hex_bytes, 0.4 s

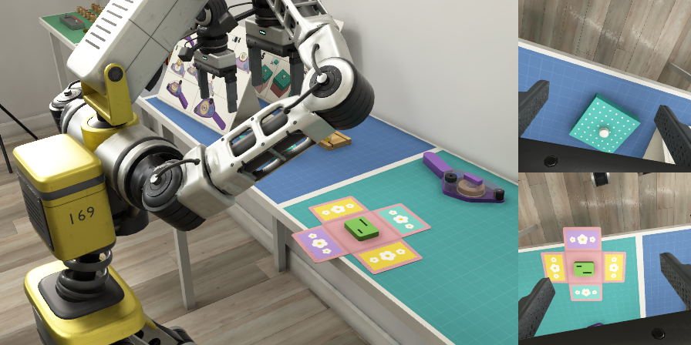R 10 390 1062, 0 100 0, -58 0 81, 110. L -123 517 1339, 0 100 0, -58 0 81, 110. Base. Camera 713, -3 47 88, 100 5 0

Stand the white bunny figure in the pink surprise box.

8008008008008008000008008008008008008000008508007B6
